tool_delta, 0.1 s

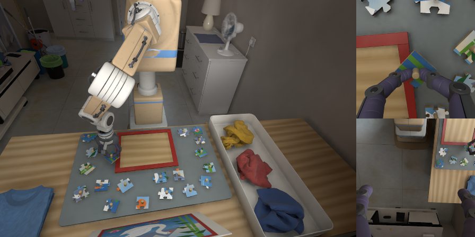R -390 189 858, 0 100 0, 19 0 -98, 126, tips 0 -74 146, 0 74 147. L -239 725 502, 0 100 0, -99 0 -15, 7, tips 0 12 146, 0 -11 146. Base. Camera 805, 7 68 73, 100 -10 0

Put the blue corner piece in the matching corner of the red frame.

R500500500500500500500 L488482501500500480493t500492497i500512495 B500500500
